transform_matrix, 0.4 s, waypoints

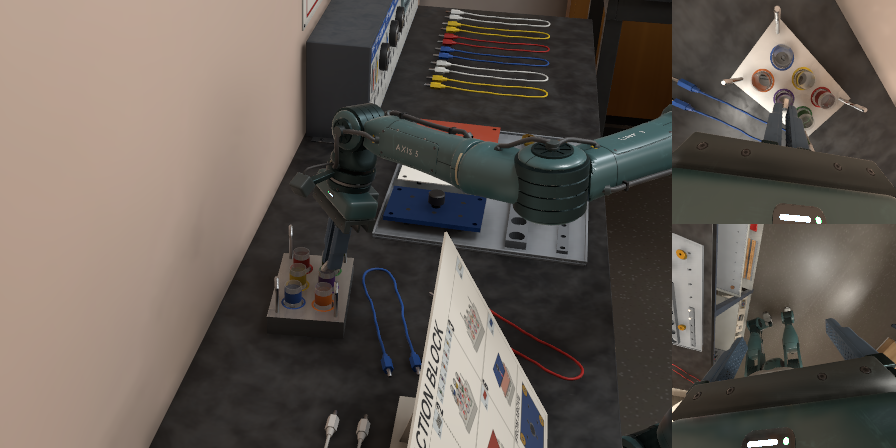R 382 -165 327, 0 0 -100, 0 -100 0, 110. L 256 706 81, -1 18 -98, 100 6 0, 7. Base. Camera -882 1143 889, 79 -31 -52, -35 -94 2
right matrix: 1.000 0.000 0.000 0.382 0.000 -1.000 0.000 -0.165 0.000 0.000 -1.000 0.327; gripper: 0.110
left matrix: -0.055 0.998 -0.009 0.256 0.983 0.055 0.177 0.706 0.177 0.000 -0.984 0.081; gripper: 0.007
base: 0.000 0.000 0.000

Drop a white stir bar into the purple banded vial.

left matrix: -0.054 0.998 -0.011 0.256 0.983 0.055 0.175 0.706 0.175 -0.002 -0.985 0.081; gripper: 0.015
base: 0.000 0.000 -0.001
